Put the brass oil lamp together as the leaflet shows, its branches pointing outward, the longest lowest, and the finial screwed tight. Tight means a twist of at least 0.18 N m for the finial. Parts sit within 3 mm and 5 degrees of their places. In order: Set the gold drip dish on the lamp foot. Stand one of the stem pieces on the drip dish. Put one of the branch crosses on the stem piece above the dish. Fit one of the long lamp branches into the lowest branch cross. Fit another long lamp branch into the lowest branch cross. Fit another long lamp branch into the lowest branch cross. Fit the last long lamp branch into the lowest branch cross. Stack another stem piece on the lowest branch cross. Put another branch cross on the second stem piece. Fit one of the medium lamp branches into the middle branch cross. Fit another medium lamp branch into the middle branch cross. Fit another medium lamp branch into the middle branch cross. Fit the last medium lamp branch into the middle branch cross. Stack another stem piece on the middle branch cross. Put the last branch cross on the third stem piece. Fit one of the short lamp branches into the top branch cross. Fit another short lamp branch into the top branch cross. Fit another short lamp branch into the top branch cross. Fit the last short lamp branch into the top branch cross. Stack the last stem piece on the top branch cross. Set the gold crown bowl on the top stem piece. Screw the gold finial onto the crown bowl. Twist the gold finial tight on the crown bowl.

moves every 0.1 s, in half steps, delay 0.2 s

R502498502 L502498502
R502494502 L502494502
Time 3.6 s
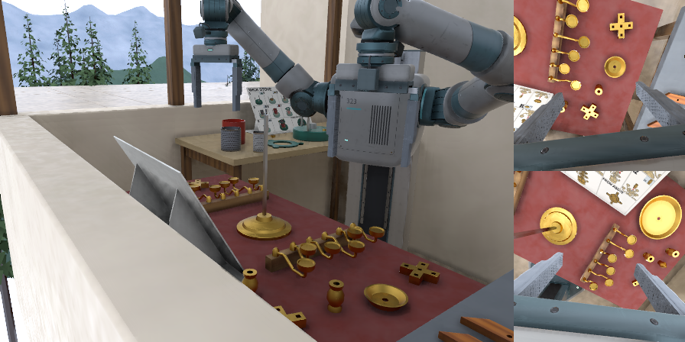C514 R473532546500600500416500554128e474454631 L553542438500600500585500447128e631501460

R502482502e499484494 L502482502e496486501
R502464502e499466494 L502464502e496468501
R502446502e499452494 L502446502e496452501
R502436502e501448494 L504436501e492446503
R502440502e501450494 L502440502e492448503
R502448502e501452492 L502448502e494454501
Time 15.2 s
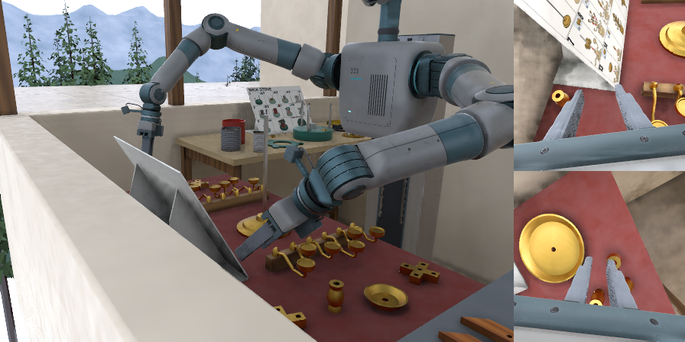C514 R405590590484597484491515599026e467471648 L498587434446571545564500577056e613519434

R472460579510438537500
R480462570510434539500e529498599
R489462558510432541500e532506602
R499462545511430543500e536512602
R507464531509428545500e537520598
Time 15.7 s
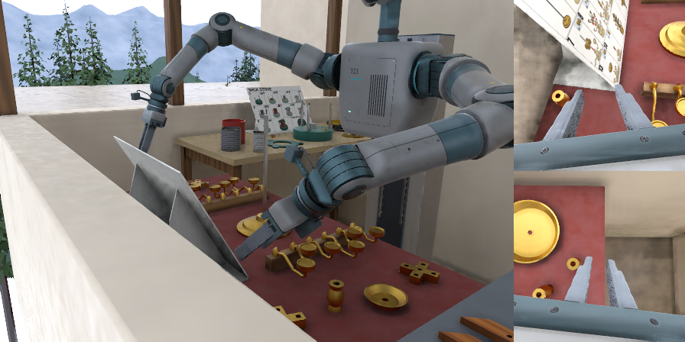C514 R398583606468592479449501586026e471468666 L498587435446571545564500577056e613519434

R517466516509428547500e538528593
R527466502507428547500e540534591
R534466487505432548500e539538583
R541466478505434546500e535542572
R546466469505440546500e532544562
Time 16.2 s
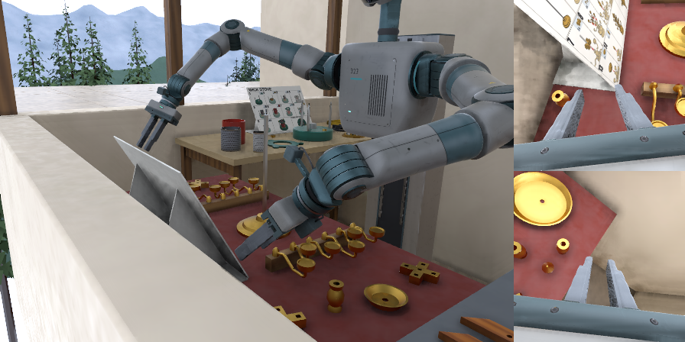C514 R401574612452578460414468540026e482475694 L498587435446571545564500577056e613519434

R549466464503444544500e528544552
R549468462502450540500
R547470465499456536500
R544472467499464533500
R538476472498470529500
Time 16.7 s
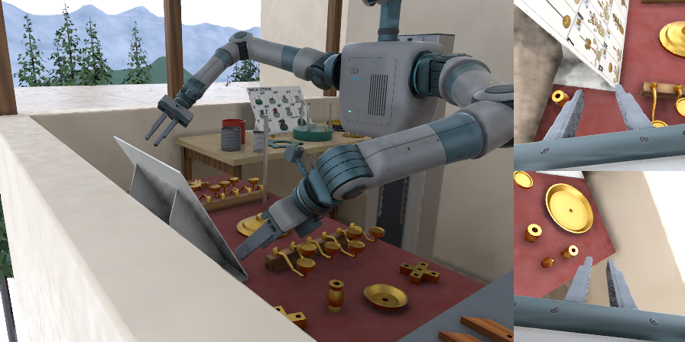C514 R410568606450564441420440503026e489483705 L498587435446571545564500577056e612519434

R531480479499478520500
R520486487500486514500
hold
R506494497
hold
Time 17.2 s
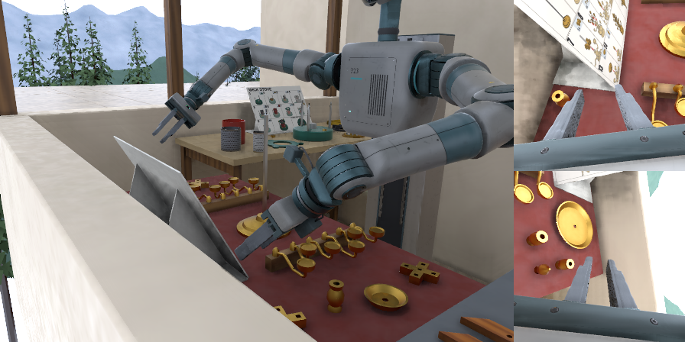C514 R417563600452554430435425487026e492490711 L498587435446571545564500577056e612519434

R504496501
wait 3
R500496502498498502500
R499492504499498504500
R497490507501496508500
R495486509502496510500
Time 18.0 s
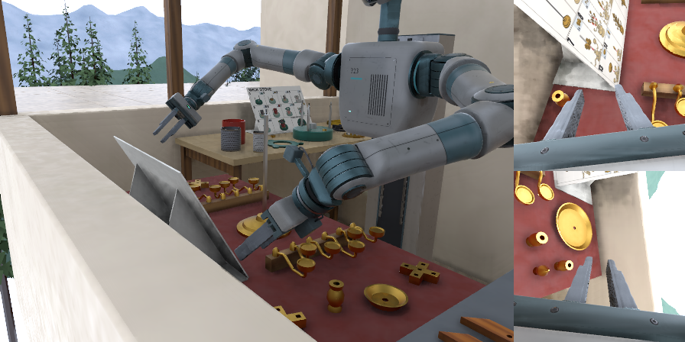C514 R417563600452553430436424487026e493491711 L498587435446571545564500577056e612519434

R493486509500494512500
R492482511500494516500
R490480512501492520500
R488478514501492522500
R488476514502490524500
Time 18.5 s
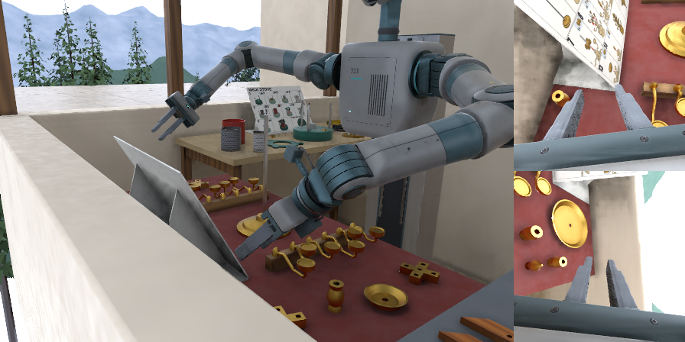C514 R415560601451549428444419484026e494492713 L498587435446571545564500577056e612519434

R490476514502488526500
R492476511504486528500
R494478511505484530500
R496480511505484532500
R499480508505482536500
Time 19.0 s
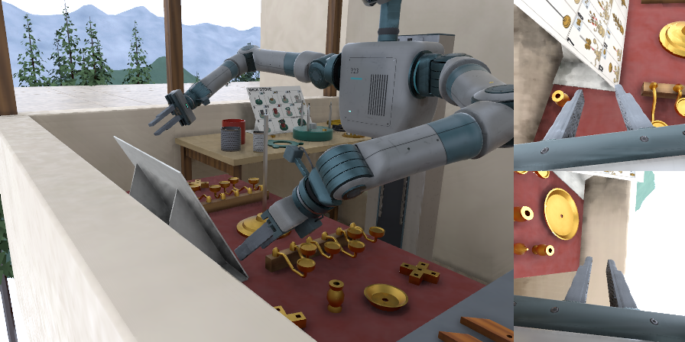C514 R412556603449540424463410478026e497496716 L498587435446571545564500577056e612519434

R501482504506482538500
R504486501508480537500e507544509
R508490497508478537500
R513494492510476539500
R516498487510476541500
